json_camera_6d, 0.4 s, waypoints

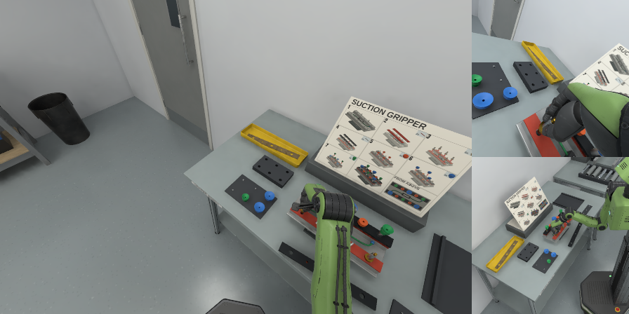R 241 170 673, 0 67 74, 22 -73 65, 6, tips 15 36 125, 23 56 126, 6 57 126, -10 42 58. Base. Camera 1598, 0 -67 -74
{"arm": {"position": [0.241, 0.170, 0.673], "rotation": [-0.976, -0.158, 0.149, 0.217, -0.726, 0.652], "gripper": 0.006, "thumb": [0.015, 0.036, 0.125], "index": [0.023, 0.056, 0.126], "middle": [0.006, 0.057, 0.126], "ring": [-0.010, 0.042, 0.058]}, "base": [0.000, 0.000, 0.000]}

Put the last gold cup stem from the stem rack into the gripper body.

{"arm": {"position": [0.241, 0.176, 0.679], "rotation": [-0.975, -0.163, 0.148, 0.220, -0.728, 0.649], "gripper": 0.000, "thumb": [0.015, 0.045, 0.123], "index": [0.023, 0.052, 0.125], "middle": [0.006, 0.052, 0.124], "ring": [-0.010, 0.042, 0.058]}, "base": [0.000, 0.000, 0.000]}
